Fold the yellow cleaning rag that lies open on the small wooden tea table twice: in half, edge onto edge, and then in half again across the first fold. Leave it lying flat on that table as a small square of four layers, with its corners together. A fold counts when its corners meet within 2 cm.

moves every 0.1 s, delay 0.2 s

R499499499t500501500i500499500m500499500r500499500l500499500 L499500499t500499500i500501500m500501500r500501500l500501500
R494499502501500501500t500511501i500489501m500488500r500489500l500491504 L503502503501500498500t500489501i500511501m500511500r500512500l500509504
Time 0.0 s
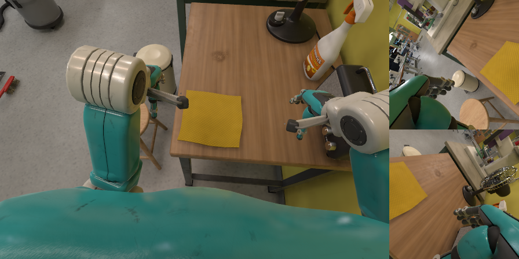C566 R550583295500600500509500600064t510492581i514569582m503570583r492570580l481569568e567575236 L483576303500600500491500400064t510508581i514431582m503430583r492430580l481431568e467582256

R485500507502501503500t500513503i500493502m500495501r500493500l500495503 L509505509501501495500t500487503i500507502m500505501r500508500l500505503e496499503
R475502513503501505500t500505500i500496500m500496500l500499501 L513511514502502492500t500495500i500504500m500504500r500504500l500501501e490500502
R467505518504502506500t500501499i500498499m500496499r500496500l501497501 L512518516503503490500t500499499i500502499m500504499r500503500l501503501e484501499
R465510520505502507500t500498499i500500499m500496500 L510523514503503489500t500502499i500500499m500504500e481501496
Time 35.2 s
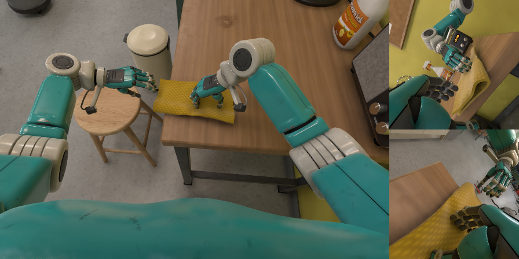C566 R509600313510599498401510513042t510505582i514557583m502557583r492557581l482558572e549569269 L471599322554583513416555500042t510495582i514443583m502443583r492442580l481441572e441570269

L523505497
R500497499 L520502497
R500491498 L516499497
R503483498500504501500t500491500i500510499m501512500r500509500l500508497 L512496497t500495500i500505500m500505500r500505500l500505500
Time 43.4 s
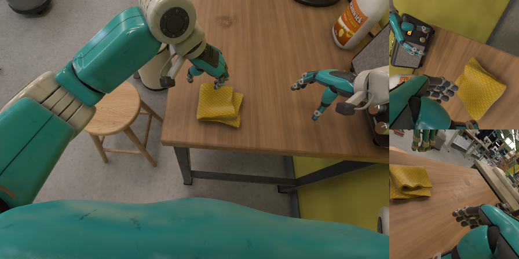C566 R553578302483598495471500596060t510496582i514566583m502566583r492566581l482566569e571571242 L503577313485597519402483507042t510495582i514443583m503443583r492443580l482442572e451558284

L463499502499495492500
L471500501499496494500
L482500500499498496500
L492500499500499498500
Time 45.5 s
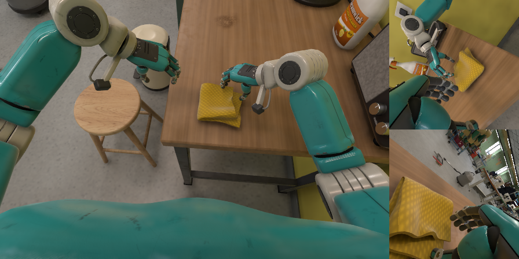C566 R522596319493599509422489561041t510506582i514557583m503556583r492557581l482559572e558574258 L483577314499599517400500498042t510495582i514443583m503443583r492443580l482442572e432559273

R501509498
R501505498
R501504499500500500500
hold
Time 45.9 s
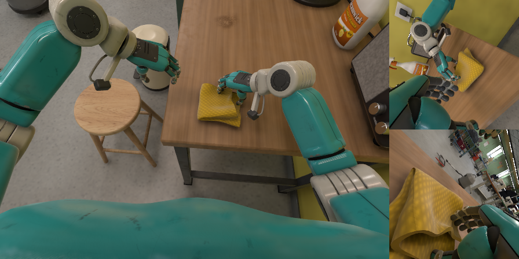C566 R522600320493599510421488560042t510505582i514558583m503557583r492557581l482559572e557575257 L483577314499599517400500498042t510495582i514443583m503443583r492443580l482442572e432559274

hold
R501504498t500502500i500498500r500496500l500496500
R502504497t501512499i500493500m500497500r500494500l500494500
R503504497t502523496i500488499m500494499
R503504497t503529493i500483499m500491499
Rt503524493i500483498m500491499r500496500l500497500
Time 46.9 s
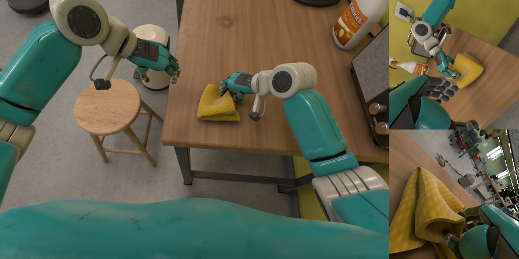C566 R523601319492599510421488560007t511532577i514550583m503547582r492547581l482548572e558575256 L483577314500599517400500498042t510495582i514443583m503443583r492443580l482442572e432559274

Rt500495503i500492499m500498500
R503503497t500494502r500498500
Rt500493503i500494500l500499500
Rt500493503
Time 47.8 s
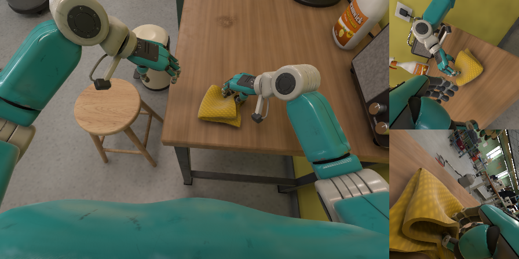C566 R524601318492599510421487560012t511525580i514549582m502545583r492540581l482541572e558575256 L483577314500599517400500498042t510495582i514443583m503443583r492443580l482442572e433559274

R502493497t499481502i500507500m500511500r500514500l499515500
R503492497t499483501i500508500m500509500l500511499
R503489497t500487500i500507500r500507499l501507499
R503487497t500491499i500503500
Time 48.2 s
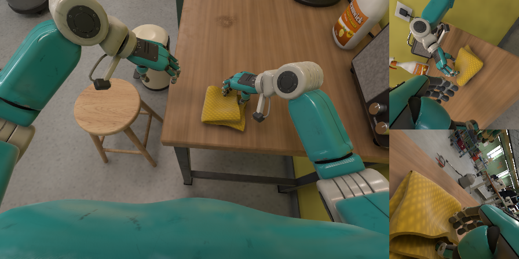C566 R524598318493599510421488560036t510509582i514555583m502555583r492553581l481555573e559574256 L483577314499599517400500498042t510495582i514443583m503443583r492443580l482442572e432559274

R504484496t500498500
R507483495499501500500t500502500i500499500r500501500
R517480493496504500500e508496502
R527479491492507499500
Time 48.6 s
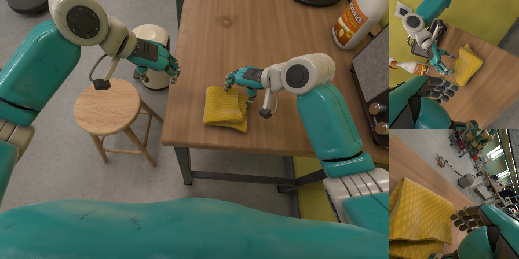C566 R526593317493599509421488560046t510502582i514558583m502557583r492557580l482558572e560574256 L483577314499599517400500498042t510495582i514443583m503443583r492443580l482442572e432559274

R536483491490509499500
R537488493490508499500
R524494496493505499500
R509498498
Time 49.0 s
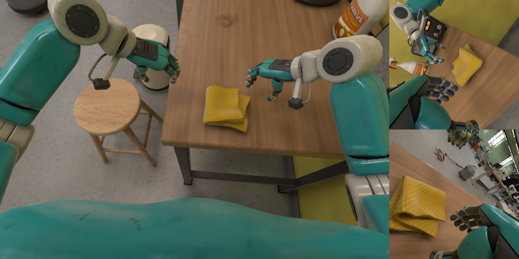C566 R537586313494600499427496569043t510504582i514557583m502557583r491557580l482558572e566571255 L483577314499599517400500498042t510495582i514443583m503443583r492443580l482442572e432559274

hold
hold
R498501497502497502500t500502500i500499500m500499500r500496500l500496500 L495501499500499498500
R497503494504494505500t500509500i500495500m500498500 L489502499500498497500
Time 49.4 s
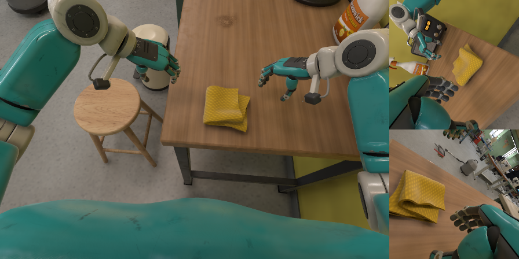C566 R542585313495600495429500571043t510504582i514557583m502557583r491557580l482558572e568569255 L483577314499599517400500498042t510495582i514443583m503443583r492443580l482442572e432559274

R495505492506491508500t500504500i500496500m500496500 L484504499500497496500
R493506491507488509500t501511499i500494500 L480504499500497494500
R492506491508487510500t500499500i500499500 L478505500499496493500
R492507491508487511500 L478505500499496494500
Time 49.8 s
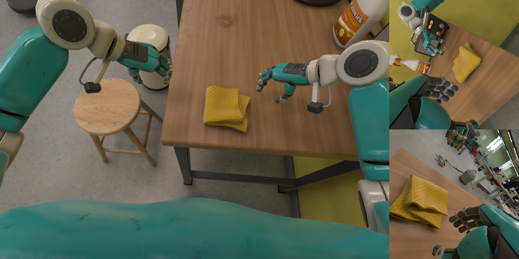C566 R540586311487599500423490563034t510510582i514553583m502554583r492553580l482554572e569570253 L478578314504599517400505495042t510495582i514443583m503443583r492443580l482442572e429559271

R492507491508487511500 L478505500499496494500
R492507492507487510500i500501500 L478505500500496494500
R491506493507486510500 L479505500500496494500
R491506493508486510500 L479505500500496494500
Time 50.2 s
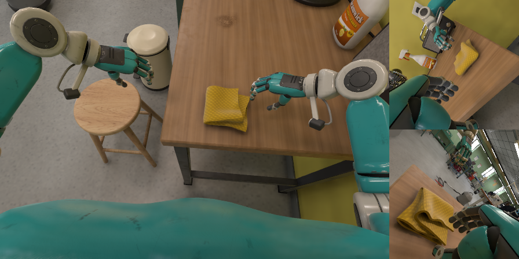C566 R536590308469595508415469543033t510509582i514552583m502553583r492553580l482554572e567573248 L468581315513598516402515489042t510495582i514443583m503443583r492443580l482442572e423559263

R491506493508487510500 L478505500499496493500
R490506494507487510500 L478505499499496493500
R490506496507487510500 L480505499500496494500
R491505497507488509500 L482504500500497495500
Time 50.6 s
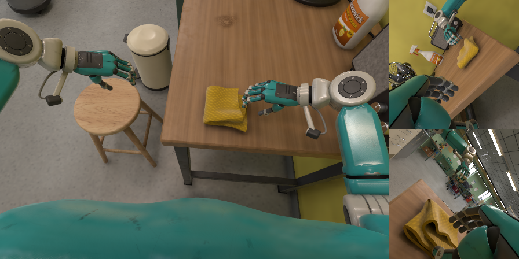C566 R531592306454588510414453522034t510509582i514553583m502553583r492553580l482554572e564575249 L459583315522596516405525483042t510495582i514443583m503443583r492443580l482442572e420558259

R493504497505491507500 L486503500500497496500
R495502498504494505500 L490502499500498497500
R497501498502496503500 L495501498
hold
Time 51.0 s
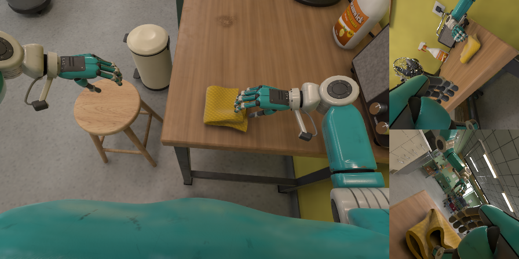C566 R528594305444583510418444507034t510509582i514553583m502553583r492553580l482554572e562575251 L454584316527595517407530479042t510495582i514443583m503443583r492443580l482442572e420558257

R501499499500500500500
R501499499
hold
hold
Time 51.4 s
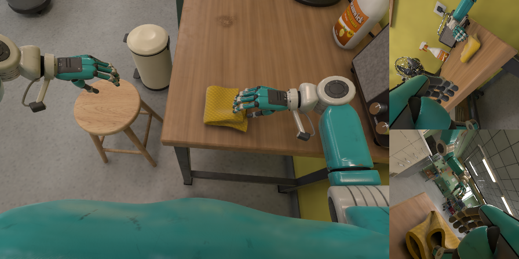C566 R528594305443581510419442505034t510509582i514553583m502553583r492553580l482554572e561575251 L453585316528595517407531479042t510495582i514443583m503443583r492443580l482442572e420558256

hold
R502500499
hold
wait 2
R494499499
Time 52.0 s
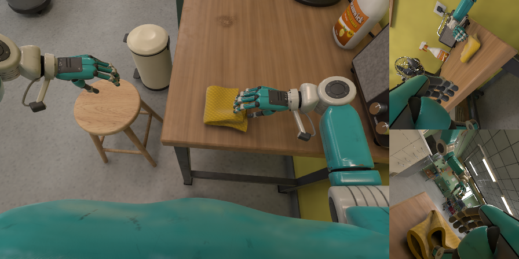C566 R528594305443581510419442505034t510509582i514553583m502553583r492553580l482554572e561575251 L453585316528595517407531479042t510495582i514443583m503443583r492443580l482442572e420558256

R487499499
R483500498 L501500499
R484500498t500505500i500495500m500495500r500495500l500496500
R491500499 L501499498
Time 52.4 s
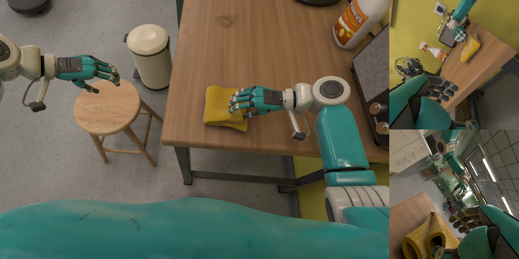C566 R524594305443581510418442505034t510509582i514553583m502553583r492553580l482554572e560576251 L453585316528595517407531479042t510495582i514443583m503443583r492443580l482442572e419558256

Rt500505500i500495500m500495500r500495500l500496500
R501500499t500504500i500495500m500495500r500495500l500496500
R502499498t500504500i500496500m500495500r500495500l500496500
R503499498t500504500i500495500m500495500r500495500l500496500
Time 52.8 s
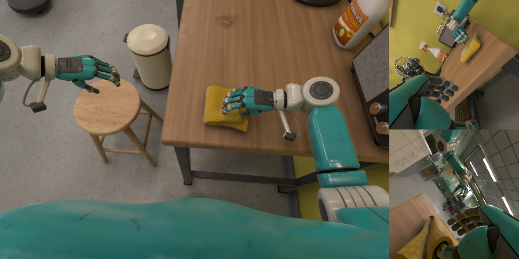C566 R521594305443581510418442505022t510514582i514547583m502546583r492547580l481549572e558577251 L453585316528595517407531479042t510495582i514443583m503443583r492443580l482442572e420559256

Rt500504500i500495500m500495500r500495500l500495500
R502500499t500504500i500495500m500495500r500495500l500495500
R502500499t500504500i500495500m500495500r500495500l500494500
R502500499t500504500i500495500m500495500r500495500l501494500
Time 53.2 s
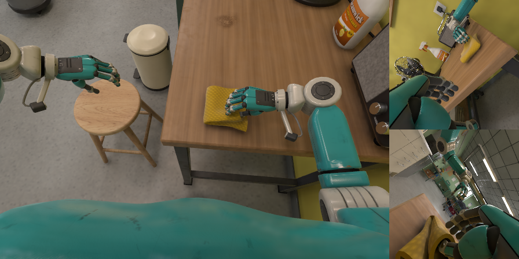C566 R522594305443581510418442505013t510518582i514541583m502541583r492542580l481544572e559577251 L453585316528595517407531479042t510495582i514443583m503443583r492443580l482442572e420559256

R502500499t500505500i500495500m500495500r500495500l501494500
Rt500505500i500495500m500495500r500495500l500494500
R501498499500500499500t500505500i500494499m500494500r500495500l500494500
R498492499500500495500t500507500i500493498m500493499r500494500l500494500
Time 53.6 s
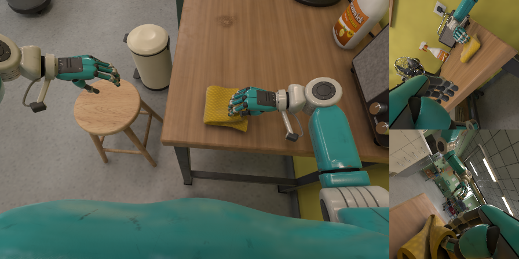C566 R522595305443581510419442505003t510523583i514536583m502535583r491535580l482536572e559577251 L453585316528595517407531479042t510495582i514443583m503443583r492443580l482442572e420559256

R495487499500500491500t500509499l501496500
R493485499500500488500t500511497i499495498
R492486499499500487500t502522492i498490496m502492496
R494491499499500492500t503531485i497485492m503490494
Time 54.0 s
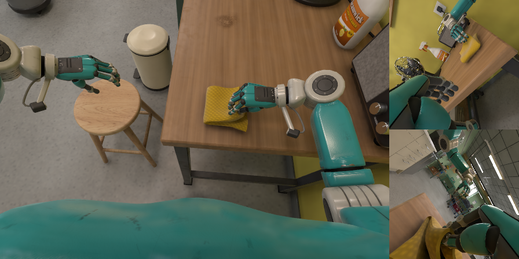C566 R521591305450586510414450505001t510522584i515533583m501532584r491529581l482531573e560576251 L453585316528595517407531479042t510495582i514443583m503443583r492443580l482442572e420559256

R498496499500500497500t504532483i497483491m503489494
hold
hold
hold
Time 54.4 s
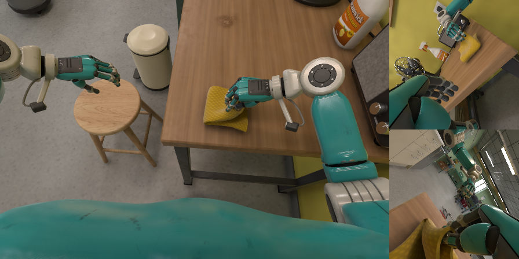C566 R519588305459591509409459505000t511524584i515533583m502531584r491529580l482530573e561575253 L453585316528595517407531479042t510495582i514443583m503443583r492443580l482442572e420559256

R495495500500501496500
R488491500500501491500
R479490501499501486500
R473491501499502483500
R469493502499503482500
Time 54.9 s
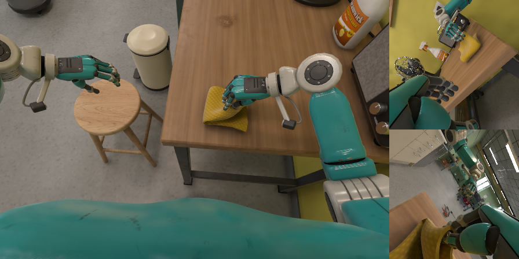C566 R516586305468594509406467506000t511524584i515533583m502531584r491529580l482530573e559574257 L453585316528595517407531479042t510495582i514443583m503443583r492443580l482442572e419559256

R468496502499503482500
R468501502499502481500
R469505502499502481500e475487523
R471510502499502481500e474487521
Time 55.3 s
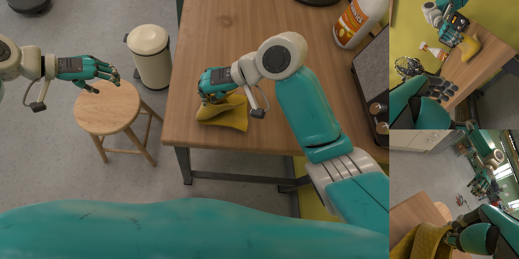C566 R505585306490599508401489510000t511524584i515533583m502531584r491529580l482530573e553572264 L453585316528595517407531479042t510495582i514443583m503443583r492443580l482442572e420559256

R474514502500502482500
R477518501499502483500m502491494
R482519500499502484500
R488517499500502487500
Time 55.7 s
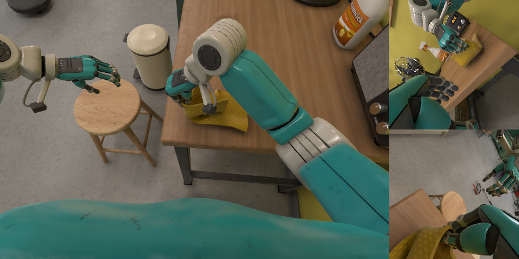C566 R494589308518598506402517513000t511524584i515533583m502530584r491529580l482530573e542567272 L453585315528595517407531479042t510495582i514443583m503443583r492443580l482442572e420558256

R493513499500501491500t503531483
R498507499e493494503
R500502499500500498500e498495503
hold
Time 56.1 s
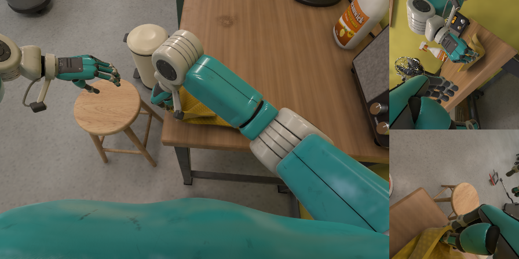C566 R488596308537593504408536515000t511525584i515533583m502531584r491529580l482530573e533565274 L453585315528595517407531479042t510495582i514443583m503443583r492443580l482442572e420558256

hold
hold
hold
R500499499l499501500
R498498499t501520491i498493497m500499498r499507501l497506501
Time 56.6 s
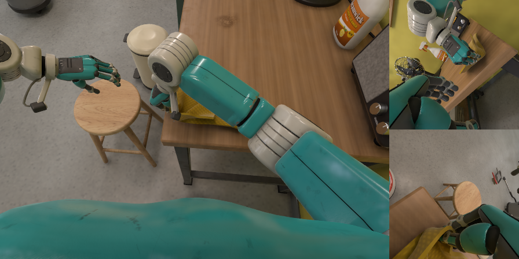C566 R488597308538592504408537515000t511525584i515533583m502531584r491529580l482530573e533564275 L453585315528595517407531479042t510495582i514443583m503443583r492443580l482442572e420559256

R497498499t499498498i500512501m500516501r499518502l497516502e498494505
R497498499t499482499i500521500m500523499r500524500l499525501e499492506
R497498500t499477499i499519499m500524499r500520499l500522499e498493505
R496498500i499515498m501514498r501510499l501513498e496493504
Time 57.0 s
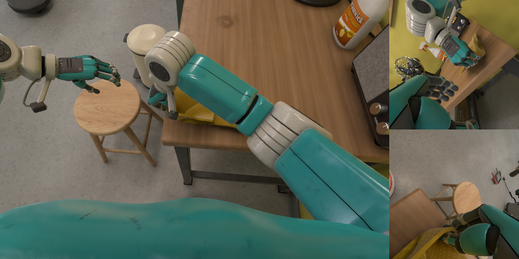C566 R487596308538592504408537515003t511526582i514539584m502539584r490540582l480539574e533563276 L453585315528595517407531479042t510495582i514443583m503443583r492443580l482442572e420558256

R496498499t500492499i499507499m501505499r501506499l502505499e496494503
R497498499t500498500i500502500l501504499e497494503
R497498499e497495503
R496497500l500503499e496493504
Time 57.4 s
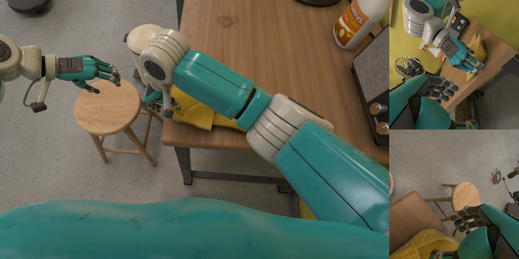C566 R485596309538592504408537515043t510505582i514557582m503557582r491556581l482555573e532560277 L453585315528595517407531479042t510495582i514443583m503443583r492443580l482442572e420559256

R491492500e491488505 L501499499
R488484501500500501500e490483508
R497471501500501503500l499502499e504479512
R512461501501503506500e523476514
